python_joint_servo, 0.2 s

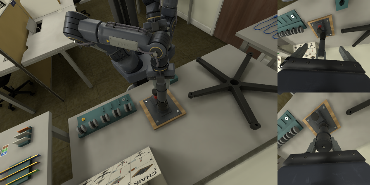R joints 25 25 50 96 -38 79 77, 445 -186 941, 0 0 -100, 66 75 0, 45. L joints -69 7 -3 116 -31 50 46, 282 -69 1014, 43 -29 -85, 55 83 0, 110. Torso joints 406. Base. Camera 737 -421 1426, -56 22 -80, 57 80 -18
right.servo_j([0.428, 0.444, 0.868, 1.671, -0.665, 1.384, 1.339])
right.gripper.move(0.045)
left.servo_j([-1.204, 0.129, -0.056, 2.030, -0.542, 0.879, 0.811])
left.gripper.move(0.110)
torso.move(0.406)
base.move(0.000, 0.000, 0.000)

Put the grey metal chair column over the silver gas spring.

right.gripper.move(0.040)
left.gripper.move(0.109)
